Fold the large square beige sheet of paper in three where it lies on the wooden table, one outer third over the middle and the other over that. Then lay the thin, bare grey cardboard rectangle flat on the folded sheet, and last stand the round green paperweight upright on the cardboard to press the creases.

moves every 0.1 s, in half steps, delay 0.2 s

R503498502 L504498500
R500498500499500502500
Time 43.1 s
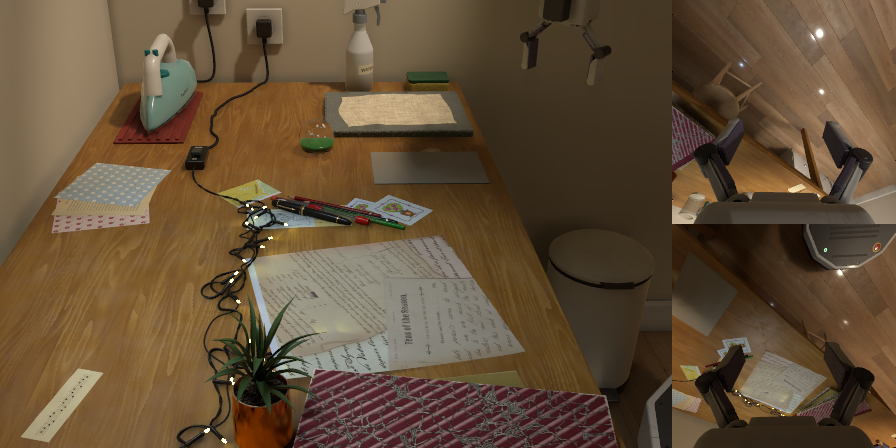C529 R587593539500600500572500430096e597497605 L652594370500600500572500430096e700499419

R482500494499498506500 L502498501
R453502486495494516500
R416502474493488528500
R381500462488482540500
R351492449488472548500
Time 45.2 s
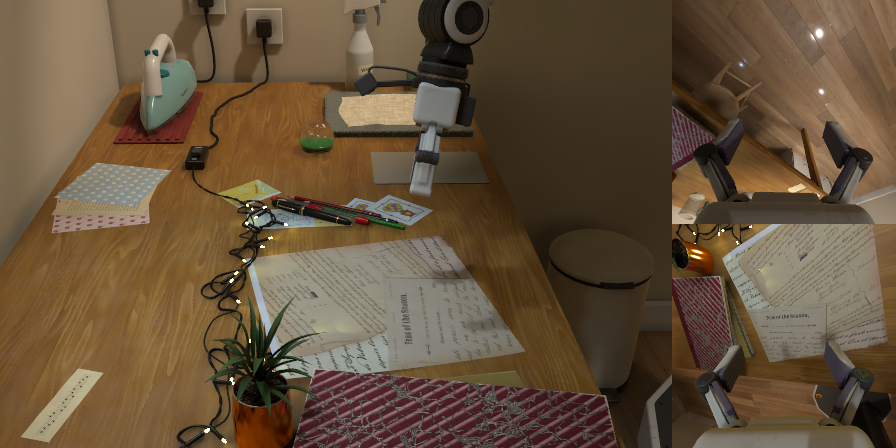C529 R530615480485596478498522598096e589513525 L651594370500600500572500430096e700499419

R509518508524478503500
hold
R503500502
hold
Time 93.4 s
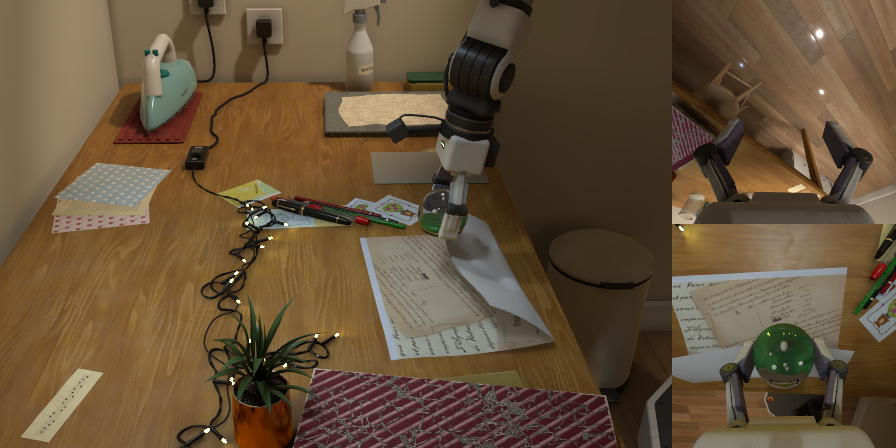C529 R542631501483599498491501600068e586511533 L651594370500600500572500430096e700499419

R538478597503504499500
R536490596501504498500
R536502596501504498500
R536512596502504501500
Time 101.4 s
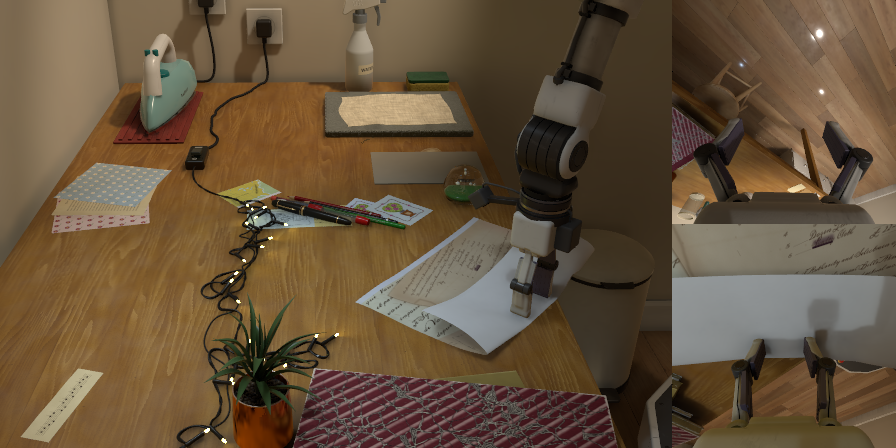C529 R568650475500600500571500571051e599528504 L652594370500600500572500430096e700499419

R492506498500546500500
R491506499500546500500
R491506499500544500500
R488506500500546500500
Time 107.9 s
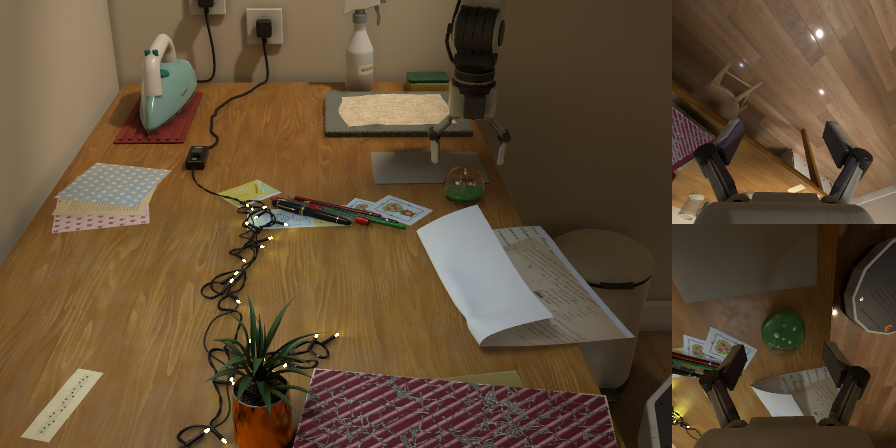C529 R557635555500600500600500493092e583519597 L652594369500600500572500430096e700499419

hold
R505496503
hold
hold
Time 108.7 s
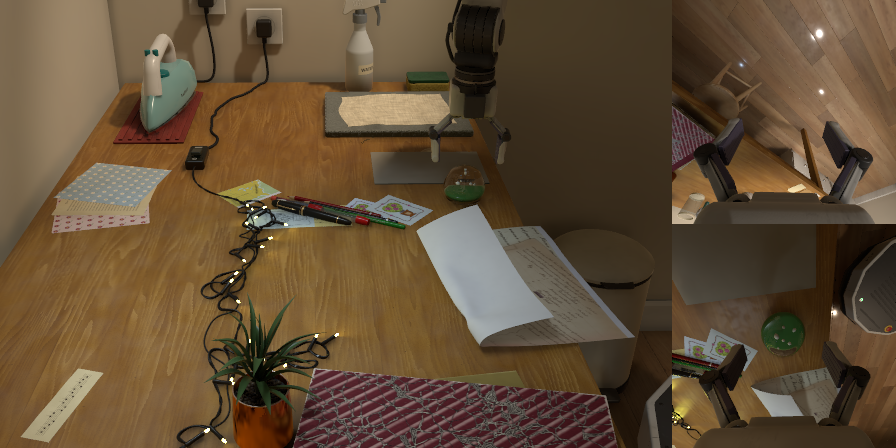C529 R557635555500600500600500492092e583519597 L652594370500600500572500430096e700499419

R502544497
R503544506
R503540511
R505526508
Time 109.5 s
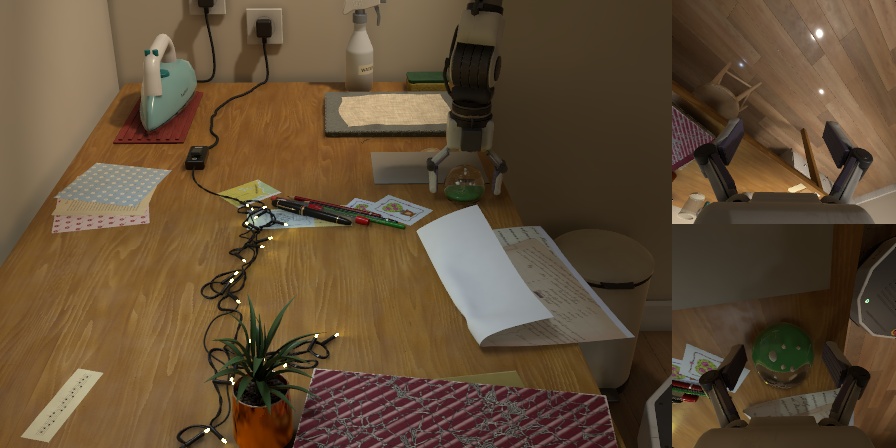C529 R557649554500600500600500493093e578523582 L652594370500600500572500430096e700499419

R503496502500500500461
hold
hold
hold
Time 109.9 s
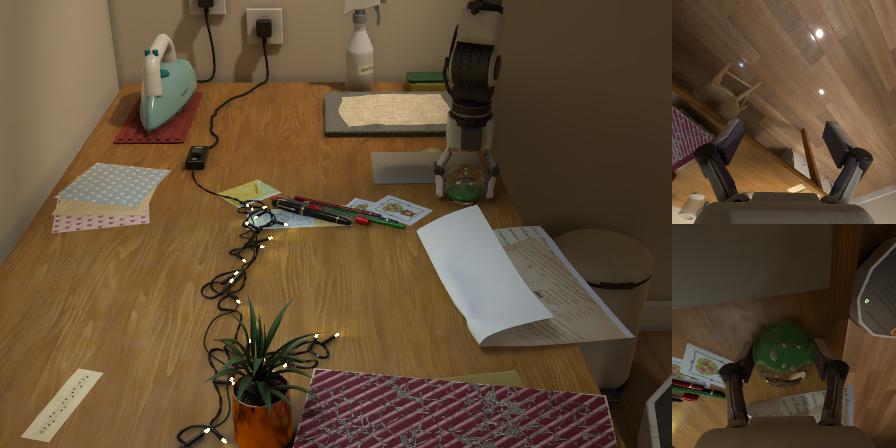C529 R557649554500600500600500493069e578523583 L652594370500600500572500430096e700499419

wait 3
R503498499
R504498498
hold
R504498498
hold
hold
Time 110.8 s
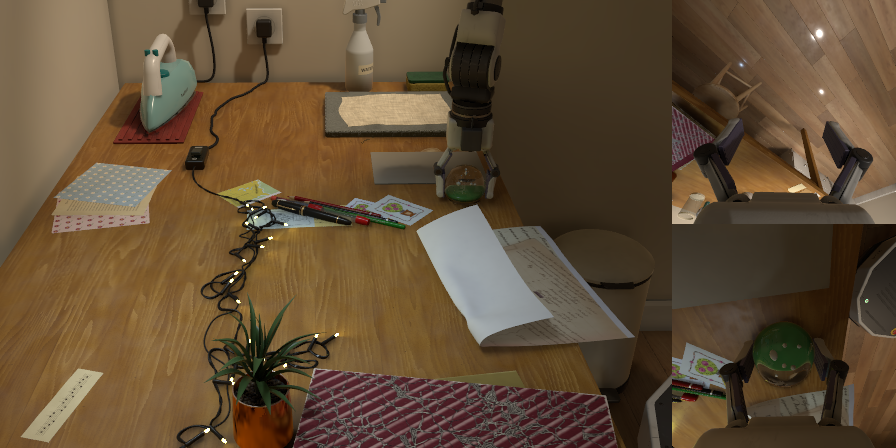C529 R557649554500600500600500493069e578523582 L652594370500600500572500430096e700499419

hold
R502474489
R502450480
R502430473
R505428473500498500500
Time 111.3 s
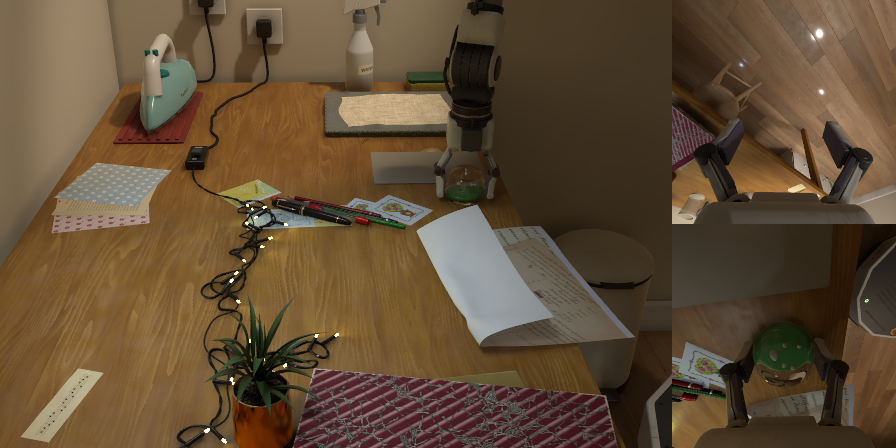C529 R557647553500600500600500493069e579521583 L651594370500600500572500430096e700499419

R501448466500486500500
R498468457500472500500
R494486450500462500500
R495488449500460500500
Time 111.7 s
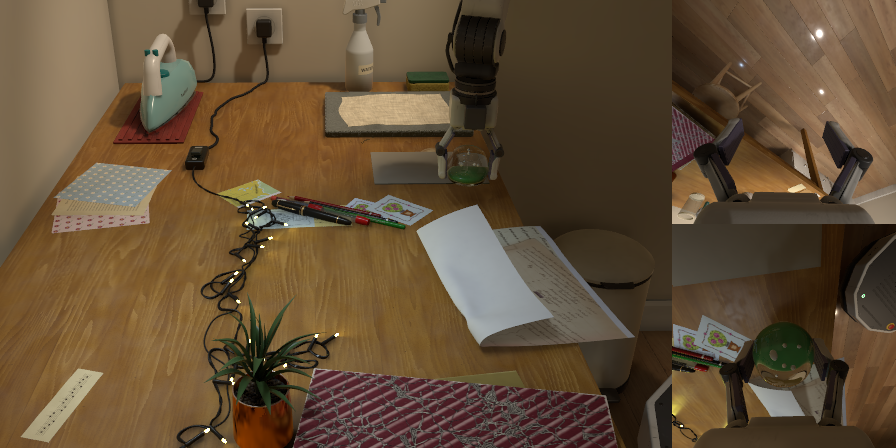C529 R557636547500600500600500498069e580514581 L652593370500600500572500430096e700499419

R495486449500460500500
R496486451499460502500
R496486451499460502500
R496486451499460502500
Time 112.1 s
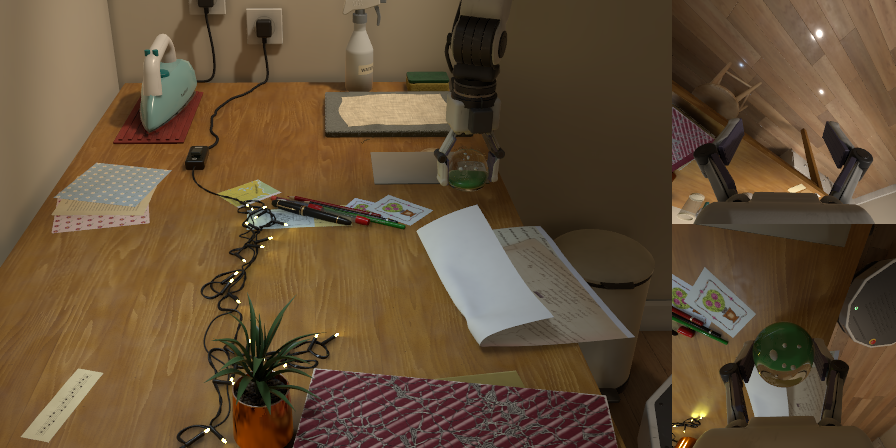C529 R555634537500600501597499523069e580511567 L651594370500600500572500430096e700499419

R495486449500462500500
R495486449498462499500
R495486449498460499500
R496486451499460502500
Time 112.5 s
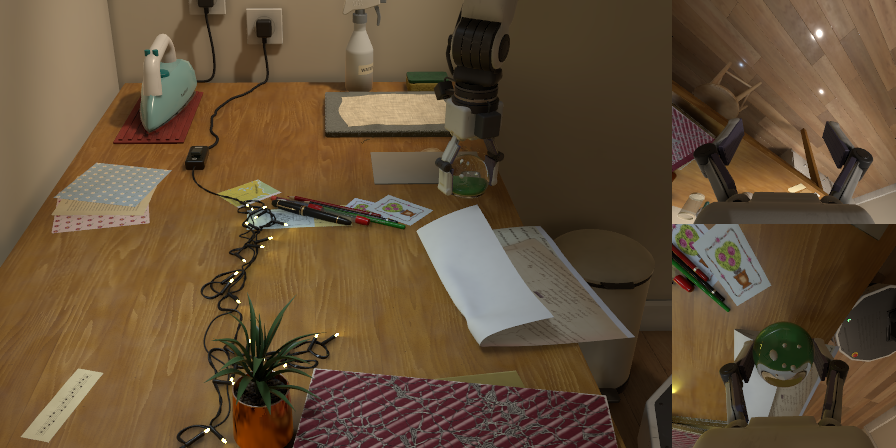C529 R553633526500600500587500550069e581510555 L652594370500600500572500430096e700499419

R496486451499460502500
R494486450499460502500
R494492450498460499500
R491498453500462500500
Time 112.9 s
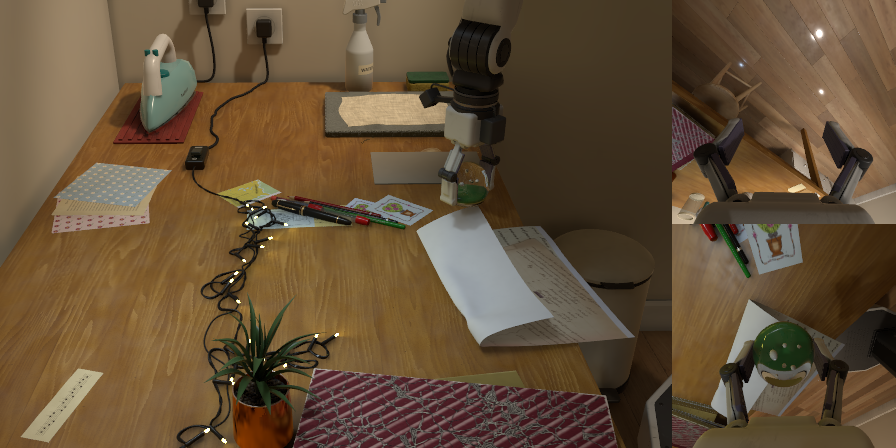C529 R552631518500600500573500569069e583509545 L652594370500600500572500430096e700499419

R490502454500462500500
R488502453499460502500
R488502453497460501500
R488502453499460502500
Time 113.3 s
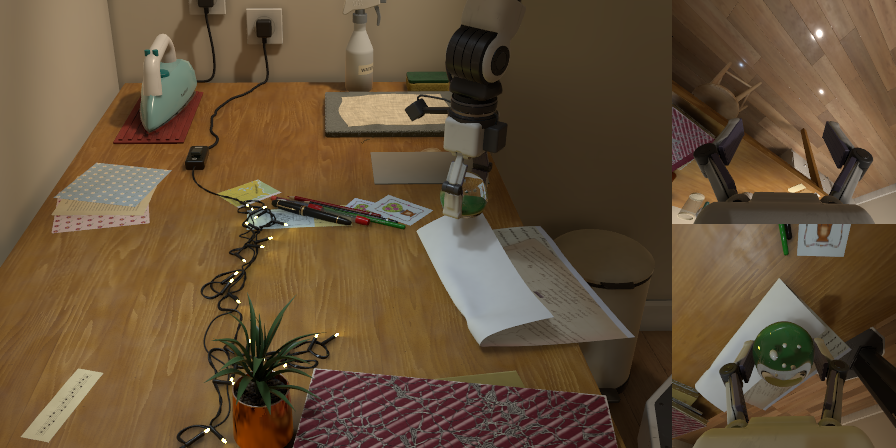C529 R549632508500600500550499587069e585512536 L651594370500600500572500430096e700499419

R490504454500462500500
R491504453500460500500
R490502454497462501500
R488502453499460502500
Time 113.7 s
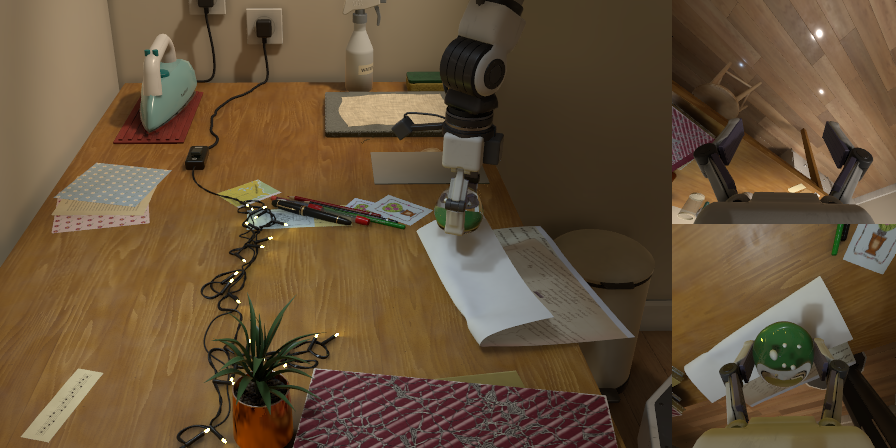C529 R547633500501600501529499596069e587517528 L652594370500600500572500430096e700499419

R488502453499462502500
R490504454500462500500
R488502453499460502500
R487508455499462502500
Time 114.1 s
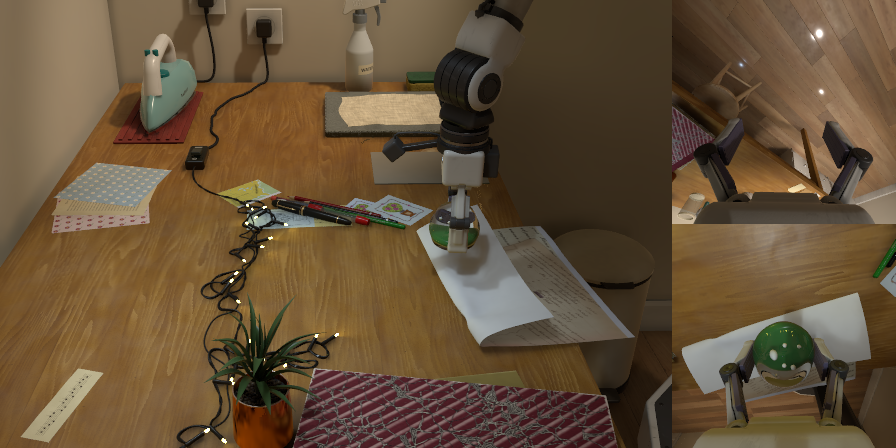C529 R544635491500600500504500600069e588523521 L652594370500600500572500430096e700498419

R480534467499476502500
R474562485
R479566497
R490548501497500501500
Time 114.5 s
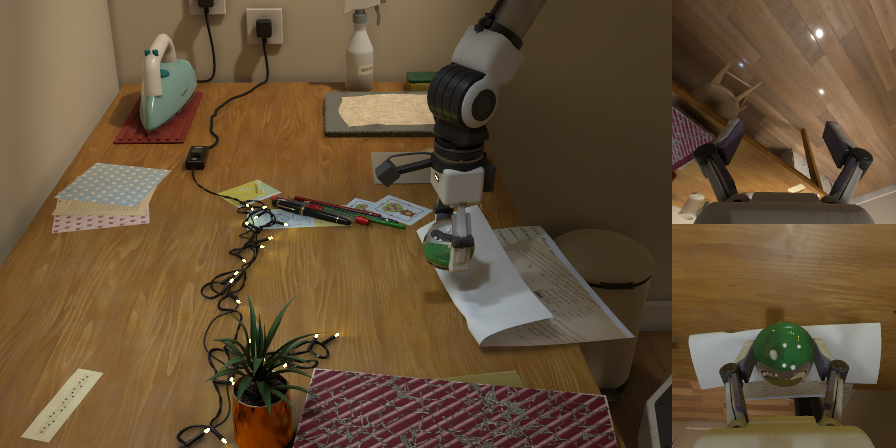C529 R540641483501600501483499599069e589535516 L652594369500600500572500430096e700498419

R499520502
hold
hold
hold
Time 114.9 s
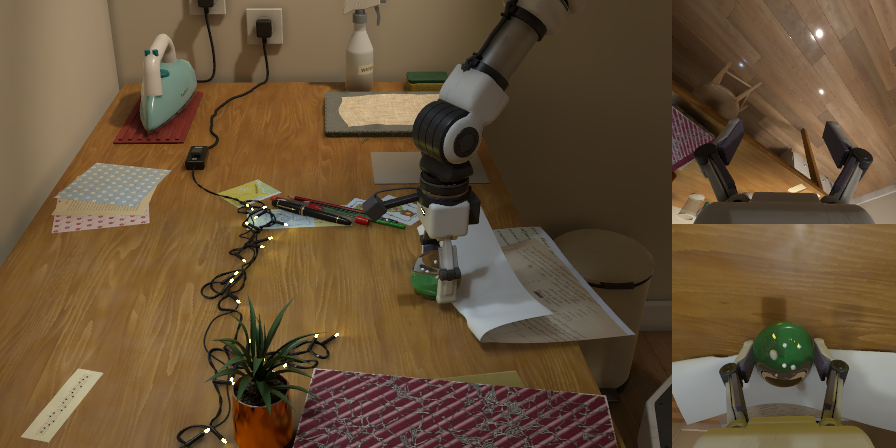C529 R538648483501600500483500599069e589542516 L651594370500600500572500430096e700498419

hold
hold
hold
hold
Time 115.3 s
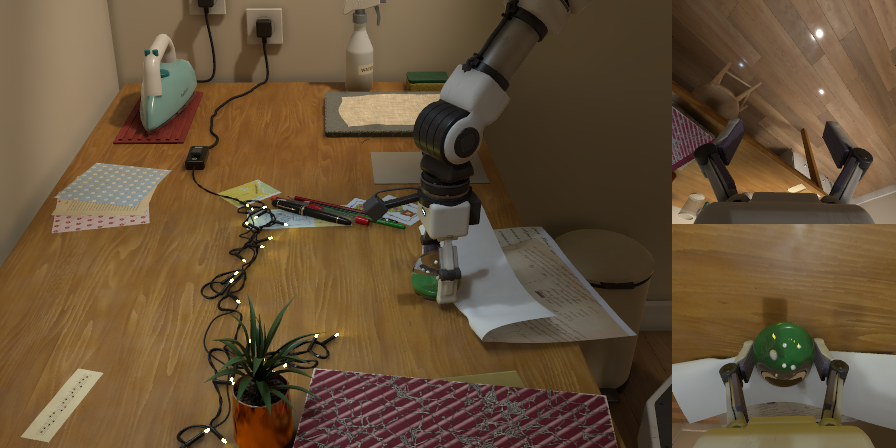C529 R538648483501600500483500599069e589542516 L651594370500600500572500430096e700499419

hold
hold
R503482502
R504468500
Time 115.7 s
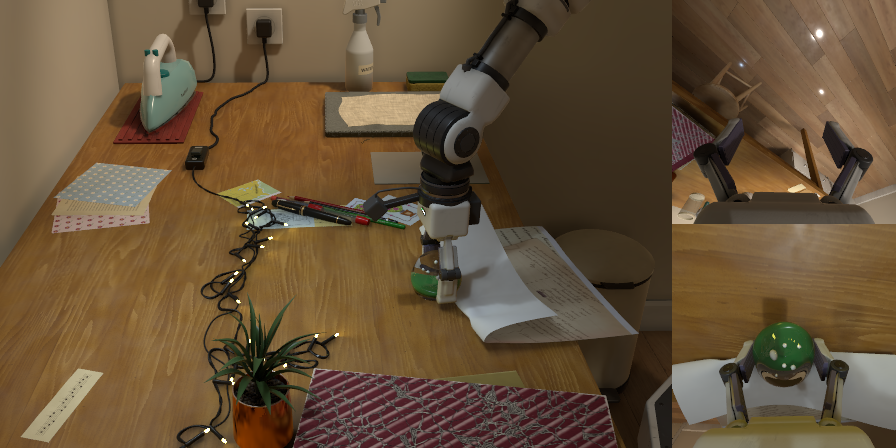C529 R538648483500600500483500599069e589542516 L652594370500600500572500430096e700499419

R508458502
R514462504
R516478505
R518496506
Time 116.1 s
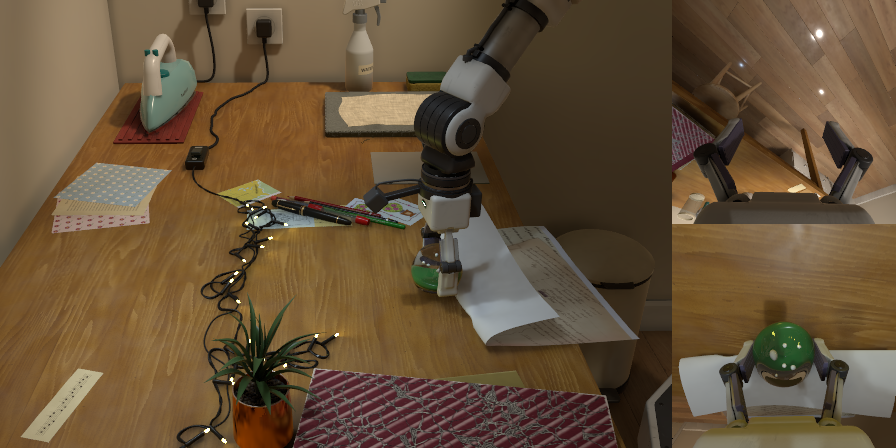C529 R538644483500600499483501599069e589536517 L651594370500600500572500430096e700498419

R513514505
R508520502
R504522500
R503518499
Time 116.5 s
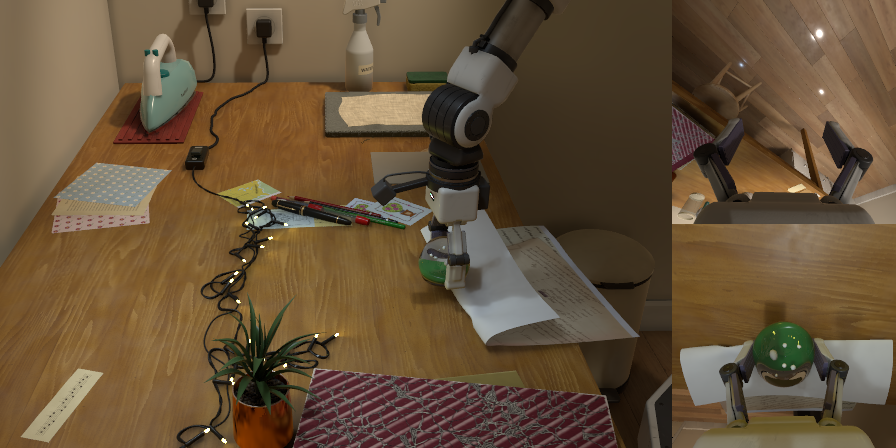C529 R541644484500600500483500599069e589536516 L652594370500600500572500430096e700499419

R502510501
hold
hold
hold
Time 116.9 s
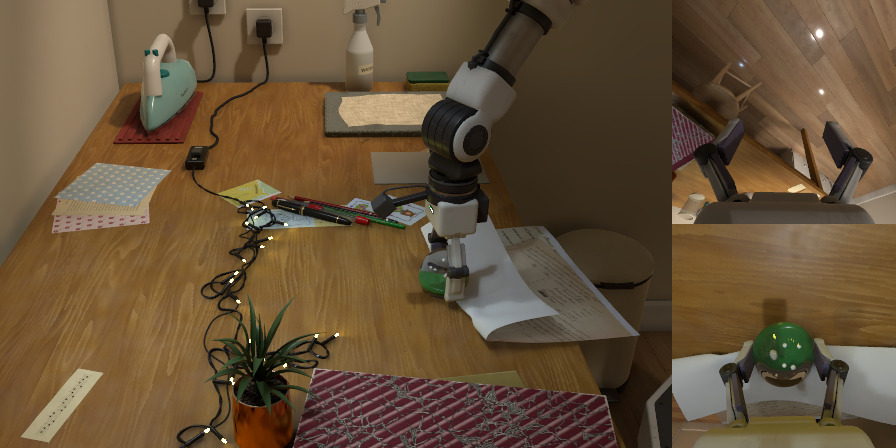C529 R541648484501600500483500599069e589539516 L652594370500600500572500430096e700498419

hold
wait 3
R503496502502500501525
hold
hold
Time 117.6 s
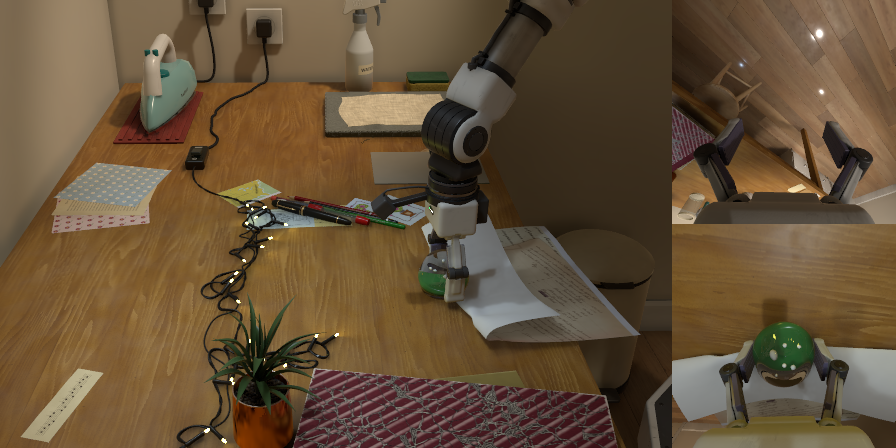C529 R541648484500600500483500599072e589539516 L652594370500600500572500430096e700499419

hold
hold
hold
R509492501499500502500
R525474505499500506500
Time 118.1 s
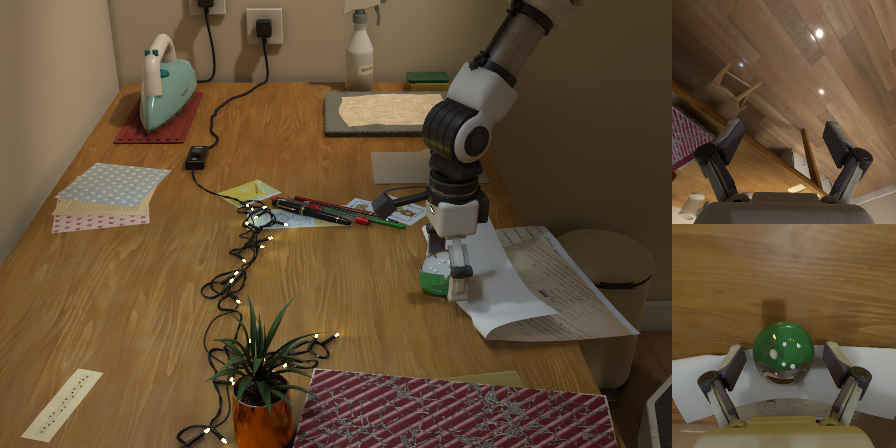C529 R541648484500600500483500599094e589539516 L652594370500600500572500430096e700499419

R542456508497500510500
R552444510497500512500
R546450509497500512500
R529468506
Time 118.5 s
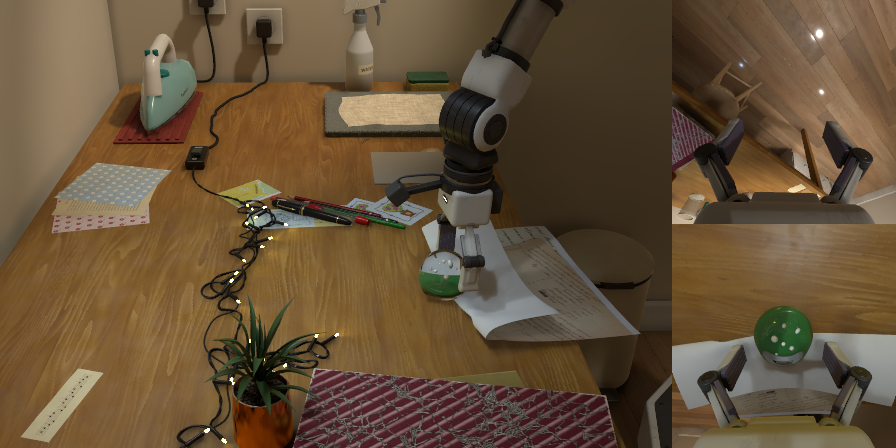C529 R546642485495600499483500599094e590527516 L652594370500600500572500430096e700499419

hold
hold
hold
hold
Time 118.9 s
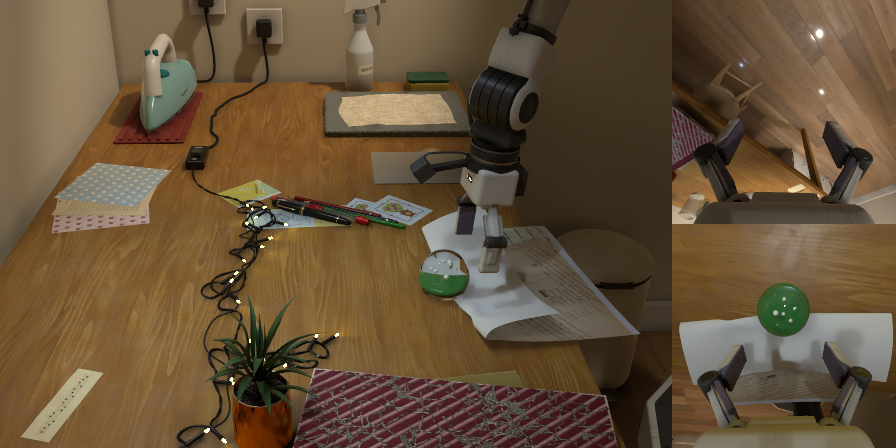C529 R550638485491600498483500599094e592520516 L652594370500600500572500430096e700499419

hold
R534496509500500507495
R564496514499500513493
R583496516497500517500
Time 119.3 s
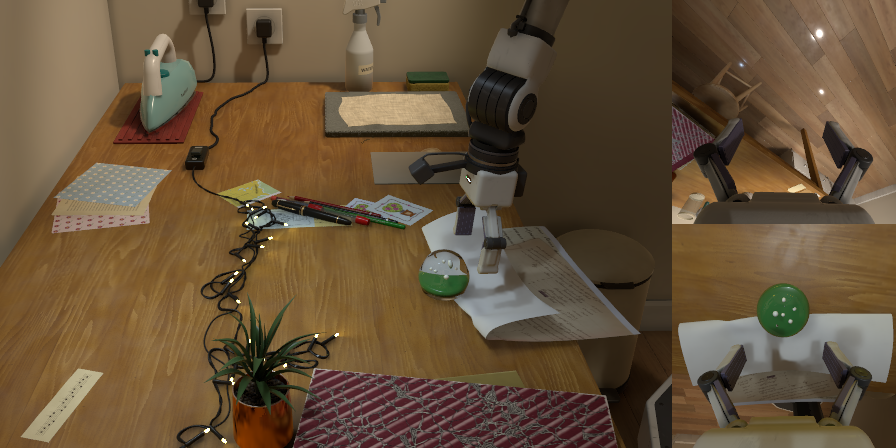C529 R551638486490600498483500599093e592520516 L652594370500600500572500430096e700499419

R578494513497500517500
R567496512497500512500
R554498511497500510500
R547500511498500508500
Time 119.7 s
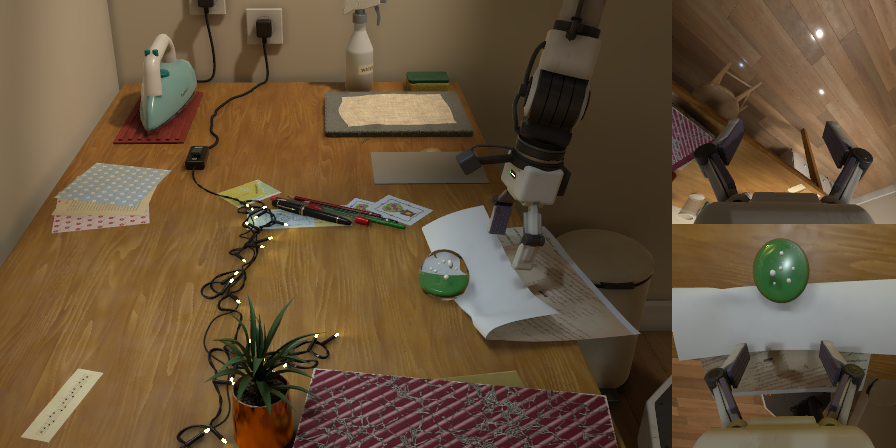C529 R566638488479598497483500599087e598512512 L652594370500600500572500430096e700499419

R546500513498500508496
R550498513499500509500
R558498516498500511495
R571498517497500512500
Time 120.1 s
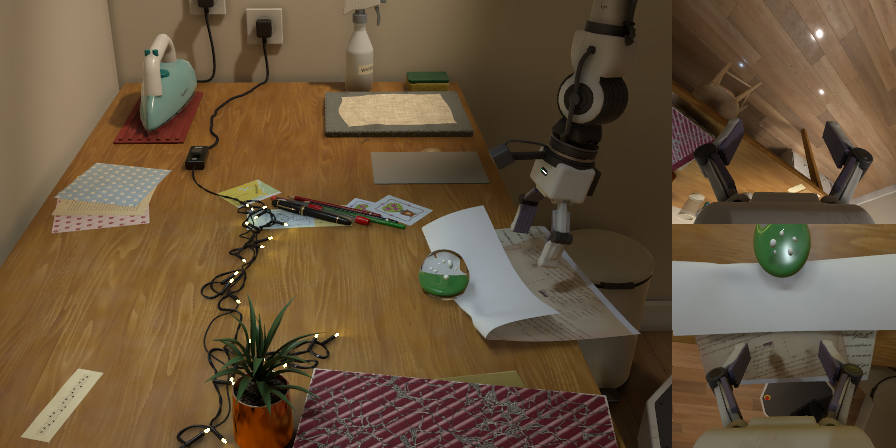C529 R573638489475597496483500599083e602509508 L652594370500600500572500430096e700499419

R580502517496500514500
R583518516495502516500
R580536514496502514500
R578550513497500512500
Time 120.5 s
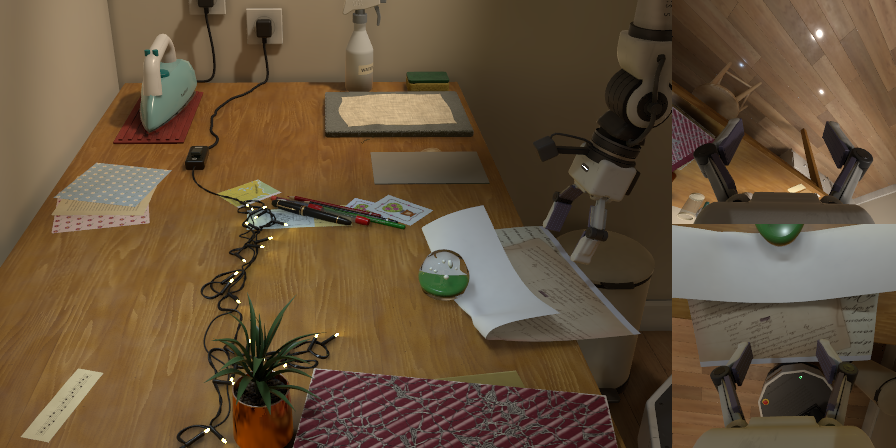C529 R586638492466594494483500599080e611509499 L652594370500600500572500430096e700499419

R569548513497500512500
R549534511
R524514507498500503500
hold
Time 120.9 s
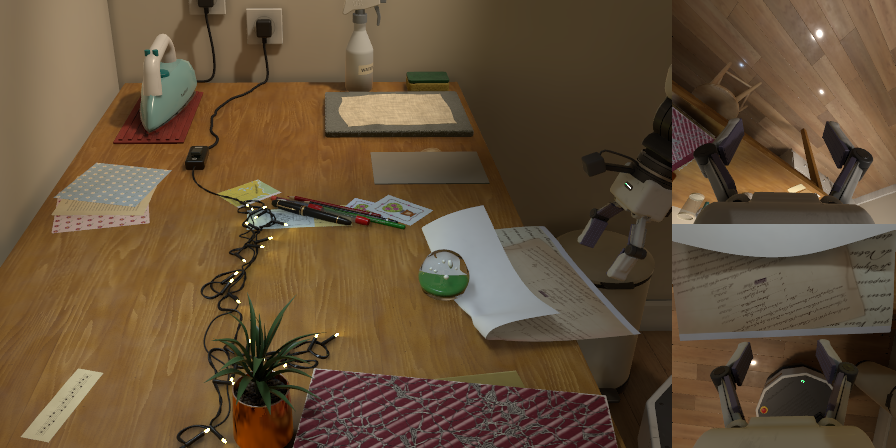C529 R599647494458591493483500599080e622520487 L652594369500600500572500430096e700499419

hold
hold
hold
R500498500
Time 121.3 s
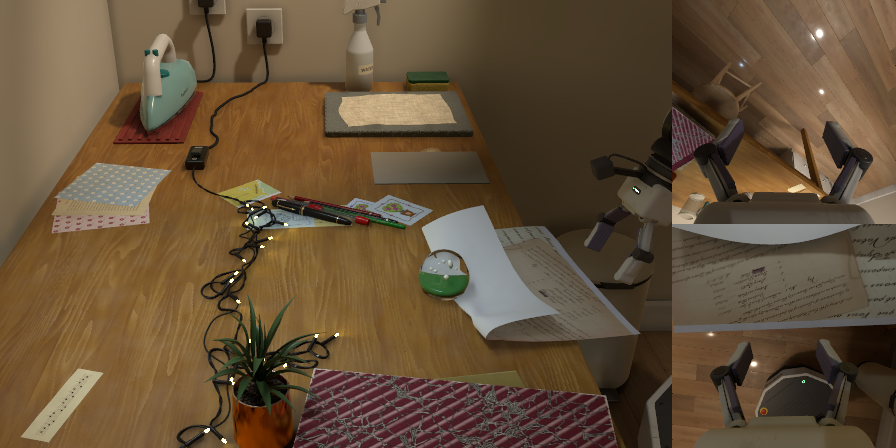C529 R600647494458591493483500599080e622520487 L652594369500600500572500430096e700499419

R497500501
hold
hold
hold
hold
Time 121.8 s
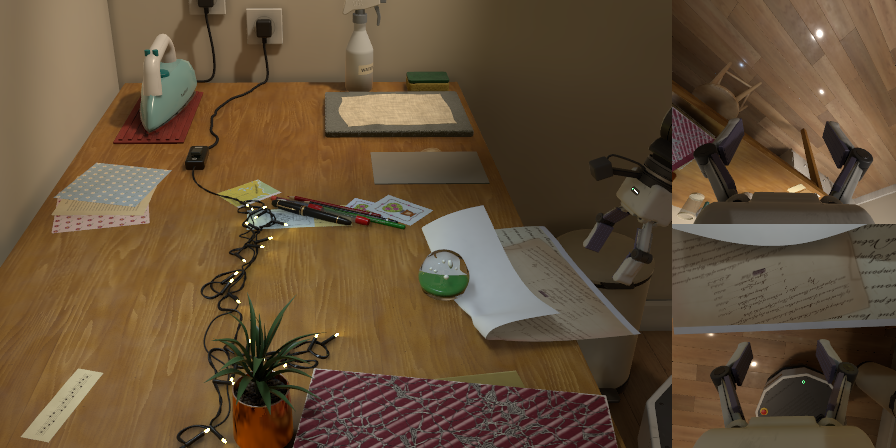C529 R599647494458591493483500599080e622520487 L652594369500600500572500430096e700499419

R498528503
R491556504500498500500
R484572504
R477566500
R476560497
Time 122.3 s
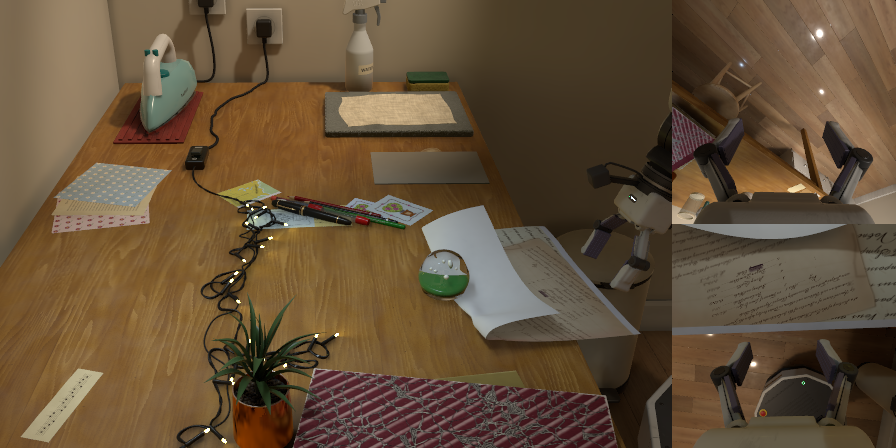C529 R598654494459591493482500598080e617529488 L652594369500600500572500430096e700499419

R476556497
R476544497
R478530498
R487514499
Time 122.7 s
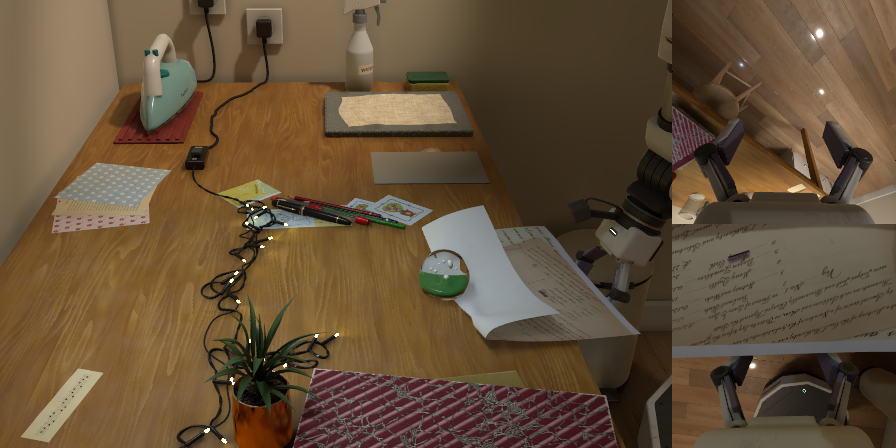C529 R593666493459591493482500598080e612539491 L652594369500600500572500430096e700499419

hold
hold
R502496501
hold
